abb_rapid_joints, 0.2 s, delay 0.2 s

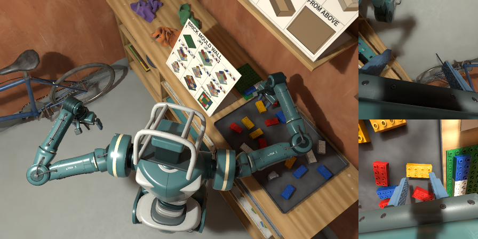R joints 107 69 -100 91 96 -96 70, 461 -415 71, 0 0 -100, 74 67 0, 46. L joints 89 115 -62 135 110 -109 23, 200 424 117, 0 0 -100, 0 100 0, 110. Torso joints 256. Base. Camera -269 -72 1320, 42 5 -91, 13 -99 0
T_ROB_R: MoveAbsJ [107.4,68.6,-100.3,91.3,96.2,-95.6,70.5], vmax, fine, tool0;
T_ROB_R: g_MoveTo 45.6;
T_ROB_L: MoveAbsJ [89.1,115.5,-61.7,134.9,110.4,-108.6,22.9], vmax, fine, tool0;
T_ROB_L: g_MoveTo 110.0;
Set_torso [256.0];
Set_base [0.0,0.0,0.0];

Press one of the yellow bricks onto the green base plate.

T_ROB_R: MoveAbsJ [109.2,86.9,-97.2,102.8,94.0,-101.3,62.1], vmax, fine, tool0;
